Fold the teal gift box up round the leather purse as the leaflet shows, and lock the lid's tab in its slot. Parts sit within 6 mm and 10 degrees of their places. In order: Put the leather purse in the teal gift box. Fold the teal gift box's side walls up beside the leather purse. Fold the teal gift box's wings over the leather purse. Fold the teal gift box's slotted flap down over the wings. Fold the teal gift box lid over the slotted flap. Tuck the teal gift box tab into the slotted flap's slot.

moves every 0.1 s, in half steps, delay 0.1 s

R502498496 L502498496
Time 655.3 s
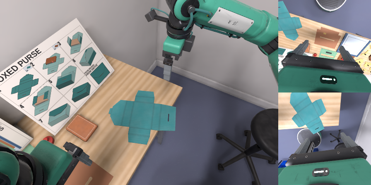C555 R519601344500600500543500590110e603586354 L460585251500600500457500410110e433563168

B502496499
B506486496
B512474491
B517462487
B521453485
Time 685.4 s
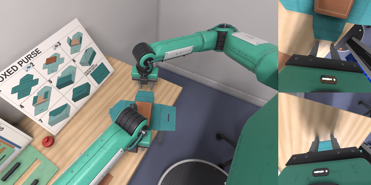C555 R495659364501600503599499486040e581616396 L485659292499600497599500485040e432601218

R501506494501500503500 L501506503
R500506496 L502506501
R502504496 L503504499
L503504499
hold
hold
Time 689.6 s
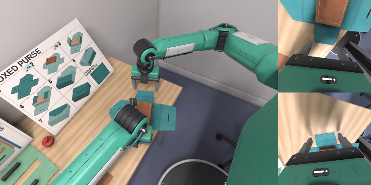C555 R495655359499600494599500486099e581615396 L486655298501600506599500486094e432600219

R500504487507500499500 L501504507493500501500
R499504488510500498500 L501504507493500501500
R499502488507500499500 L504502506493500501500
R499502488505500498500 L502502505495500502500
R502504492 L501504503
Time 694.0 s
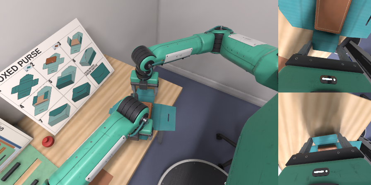C555 R494657354500600498599500486088e577617395 L487656302500600502599500486087e434600225

hold
hold
R501494494497500501500 L502496501502500501500
R502492492 L501494503503500499500
R500490491496500500500 L503492504505500498500
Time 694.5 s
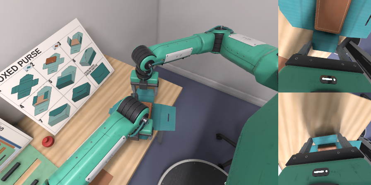C555 R494656354499600498599501486088e577617395 L487656303500600503599500486087e434600225

R500490491493500501500 L502490505507500499500
R499490488491500500500 L503490508507500499500
R499490488491500500500 L503490508509500500500
R499492488490500502500 L503492508510500498500
R500492487490502502500 L502492510510500498500
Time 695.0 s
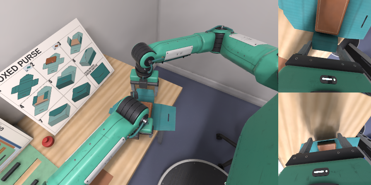C555 R494654352499600491599500487088e577617395 L487654305501600509599500486087e433600224

R498494486490500502500 L504494511512500499500
R498496486490500502500 L502496510512500499500
R498496486490500502500 L503496508510500498500
R499498488491500500500 L503496508510500498497
R500498491493500501500 L502498505507500499500
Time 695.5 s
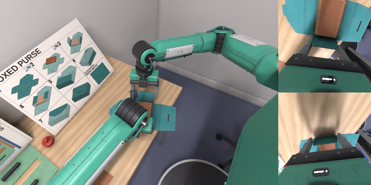C555 R494653349497598482599500486088e579618395 L488653307502598518599500486085e433601222

R500498491 L501498503505500498497
L502498501
L501498498502500501497
hold
L501498498500498500497
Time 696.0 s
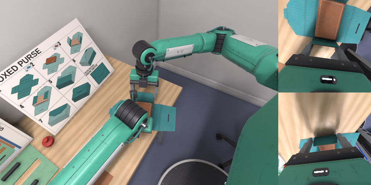C555 R493653348497598479599500486088e579618395 L488653308503598521599500485077e433602221

hold
L501498498500500500497
hold
L501498498500500500497
hold
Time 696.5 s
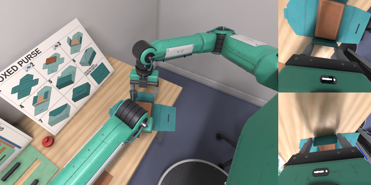C555 R493653348497598479599500486088e579618395 L488653308503598520599500486068e433602221

L501498498500500500497
hold
R501498498500500500514 L501498498500500500497
R501498498500500500510
hold
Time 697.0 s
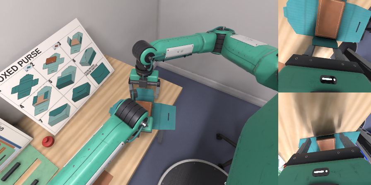C555 R493653348497598479599500486102e579618395 L488653309503598520599500486062e433602222

hold
hold
R502500501
R502502505 L500500496502500501497
R503504508 L500500496502500501497
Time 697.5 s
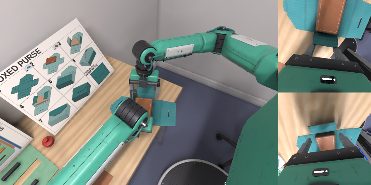C555 R494653348497598479599500486098e579618395 L488653309503598520599500486061e433602222

R502504510 L501498498
R504502511
R504502511 L501498498
R503502508
R502502505
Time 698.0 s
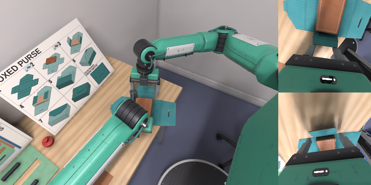C555 R494654352497598479599500486098e581618395 L488653309502598521599501486059e433602221

R501500503
hold
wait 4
R500498496
hold
hold
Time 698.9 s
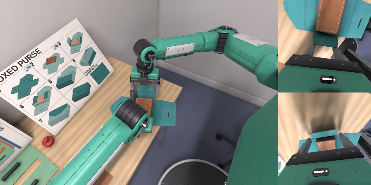C555 R494655352497598479599500486098e582618395 L488653308502598521599501486059e433602221

hold
R502500501496500500500 L501500498505500498500
R502502505490500502500 L502502501510500498497
R503502508486500502500 L502506501514500498500
R503502508483500503500 L502506501517500497496
R502502510480500504500 L502506501520500496500
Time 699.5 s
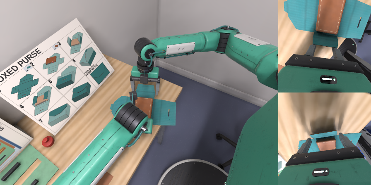C555 R494655354496596473599500486098e584618395 L488654309503596527599500486056e433604218

R502502510480500504500 L502508501521500497496
R504500511479500503500 L501508503524500496500
R503502513478500504500 L501508503524500496497
R503502513478500504500 L501508503521500497500
R503502513479500503500 L502506501521500497500
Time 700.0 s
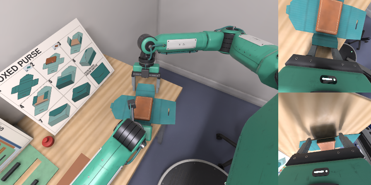C555 R495656357493589454599501486098e590619395 L488656310506589546599500486048e433611208

R502502510481500502500 L500506500520500496500
R502500510483500503500 L500506500520500496496
R503500508485500504500 L500504500517500497500
R502500505487500503500 L503502499514500498500
R501498503493500501500
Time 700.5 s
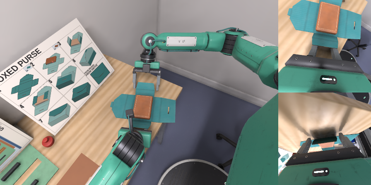C555 R495657361491579439599501486098e593621394 L488658311509579561599500486044e435618198

L501500498
hold
R502498496500500500496
hold
R501498498500500500496
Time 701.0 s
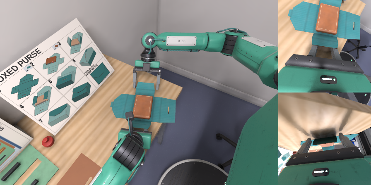C555 R495657361491577437599501486094e593621394 L488658311509577563599500486044e435619197

hold
R501498498500500500496
hold
R502498496500500500496
hold
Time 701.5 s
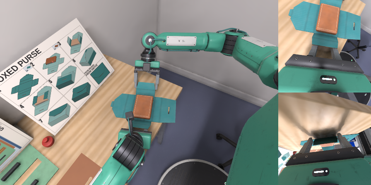C555 R495657362491577436599501486088e593621394 L488658311509577563599500486044e435619197

R502500496501500498496
R501500498501500498496
hold
R500498496500500500496
hold
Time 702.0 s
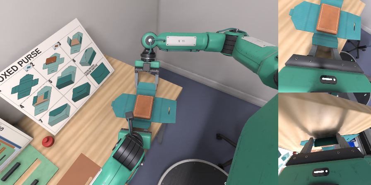C555 R495657362491577437599501487080e593621394 L488658311509577563599500486044e435619197

R501498498500500500496
hold
R501498498500500500496
hold
R501498498502500501496
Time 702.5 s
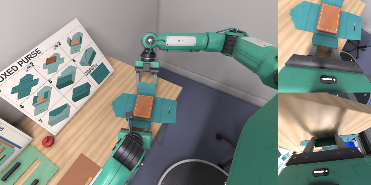C555 R495657361491577436599501486069e593621394 L488658311509577563599500486044e435619197

hold
R502498496500500500496
hold
R501498498500500500496
hold
